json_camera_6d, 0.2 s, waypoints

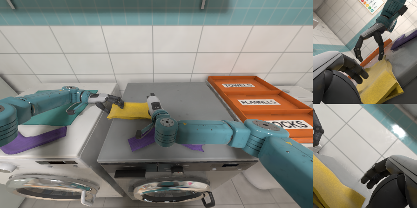R -26 18 519, -12 18 98, -15 -98 16, 57, tips 15 11 125, 21 83 125, 4 83 126. L -212 30 554, 61 60 51, -79 48 38, 62, tips 15 -8 124, 21 -85 125, 4 -86 125. Base. Head 0 40. Camera 391, 0 -76 -65
{"right": {"position": [-0.026, 0.018, 0.519], "rotation": [-0.981, 0.128, -0.146, -0.151, -0.976, 0.160], "gripper": 0.057, "thumb": [0.015, 0.011, 0.125], "index": [0.021, 0.083, 0.125], "middle": [0.004, 0.083, 0.126]}, "left": {"position": [-0.212, 0.030, 0.554], "rotation": [0.015, 0.641, -0.768, -0.791, 0.478, 0.383], "gripper": 0.062, "thumb": [0.015, -0.008, 0.124], "index": [0.021, -0.085, 0.125], "middle": [0.004, -0.086, 0.125]}, "base": [0.000, 0.000, 0.000], "head": [0.000, 0.701]}

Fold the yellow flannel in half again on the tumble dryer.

{"right": {"position": [-0.026, 0.018, 0.520], "rotation": [-0.982, 0.117, -0.145, -0.140, -0.978, 0.157], "gripper": 0.060, "thumb": [0.016, 0.008, 0.125], "index": [0.021, 0.083, 0.125], "middle": [0.004, 0.083, 0.126]}, "left": {"position": [-0.207, 0.029, 0.554], "rotation": [0.030, 0.640, -0.768, -0.793, 0.483, 0.372], "gripper": 0.062, "thumb": [0.015, -0.008, 0.124], "index": [0.021, -0.085, 0.125], "middle": [0.004, -0.086, 0.125]}, "base": [0.000, 0.000, 0.000], "head": [0.002, 0.701]}
